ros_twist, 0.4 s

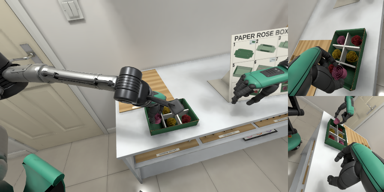R 573 -176 876, -5 13 -99, -31 94 14, 25, tips 14 19 125, 15 75 125, 7 43 74, -10 40 66, -22 40 59. L 424 112 858, -8 2 -100, -97 21 8, 22, tips 15 -21 124, 15 -71 125, 7 -45 63, -10 -42 56, -22 -42 51. Base. Head 23 29. Camera 194 36 1191, 65 34 -68, 38 -92 -10

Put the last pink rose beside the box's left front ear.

right_twist: {linear: {x: 0.000, y: 0.000, z: 0.000}, angular: {x: 0.00, y: 0.00, z: 0.00}}
right_gripper: {position: 0.025}
right_thumb: {thumb_x: 0.000, thumb_y: 0.000, thumb_z: 0.000}
right_index: {index_x: 0.000, index_y: 0.000, index_z: 0.000}
right_middle: {middle_x: 0.000, middle_y: 0.000, middle_z: 0.000}
right_ring: {ring_x: 0.000, ring_y: 0.000, ring_z: 0.000}
right_little: {little_x: 0.000, little_y: 0.000, little_z: 0.000}
left_twist: {linear: {x: -0.007, y: -0.003, z: -0.008}, angular: {x: 0.00, y: 0.00, z: 0.02}}
left_gripper: {position: 0.007}
left_thumb: {thumb_x: 0.000, thumb_y: 0.000, thumb_z: 0.000}
left_index: {index_x: 0.000, index_y: 0.000, index_z: 0.000}
left_middle: {middle_x: 0.000, middle_y: 0.000, middle_z: 0.000}
left_ring: {ring_x: 0.000, ring_y: 0.000, ring_z: 0.000}
left_little: {little_x: 0.000, little_y: 0.000, little_z: 0.000}
cmd_vel: {linear: {x: 0.000, y: 0.000}, angular: {z: 0.000}}
head: {pan: 0.00, tilt: 0.00}
